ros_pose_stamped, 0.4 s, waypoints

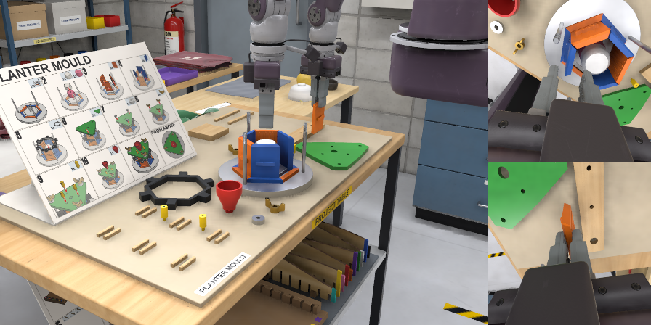R 447 -294 112, 0 0 -100, 100 1 0, 9. L 407 48 160, 1 0 -100, 49 -87 0, 31. Base. Camera -88 901 467, 50 -78 -38, -84 -54 0
right_pose: {position: {x: 0.4474, y: -0.2945, z: 0.1119}, orientation: {x: -0.705, y: -0.709, z: 0.000, w: 0.000}}
right_gripper: {position: 0.0088}
left_pose: {position: {x: 0.4072, y: 0.0484, z: 0.1603}, orientation: {x: 0.968, y: 0.251, z: 0.004, w: 0.000}}
left_gripper: {position: 0.0310}
base: {forward: 0.0000, left: 0.0000, turn_left: 0.000}

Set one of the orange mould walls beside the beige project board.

right_pose: {position: {x: 0.4487, y: -0.2955, z: 0.0932}, orientation: {x: -0.705, y: -0.709, z: -0.001, w: 0.001}}
right_gripper: {position: 0.0000}
left_pose: {position: {x: 0.4076, y: 0.0487, z: 0.1206}, orientation: {x: 0.968, y: 0.251, z: 0.003, w: 0.000}}
base: {forward: 0.0000, left: -0.0001, turn_left: 0.000}
